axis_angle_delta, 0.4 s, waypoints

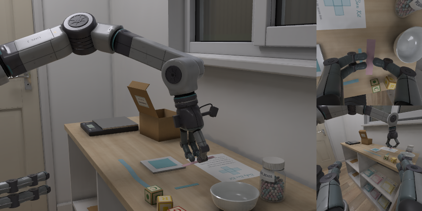R 484 -47 152, 0 100 -7, 100 0 7, 126, tips 0 -75 146, 12 74 147, -12 74 147. L 714 371 73, 21 0 -98, 61 -78 13, 11, tips 0 16 129, 12 -12 131, -12 -12 131. Camera 934 -486 388, -35 92 -19, 93 36 -1

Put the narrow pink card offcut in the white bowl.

right position: 0.0 -0.1 0.0; rotation: -0.63 0.69 -0.35 0.1
left position: 8.3 -6.9 1.2; rotation: 0.06 -0.87 -0.50 16.2; gripper: 0.0; thumb: 0.0 -0.4 -0.2; index: 0.0 0.3 -0.2; middle: 0.0 0.3 -0.2
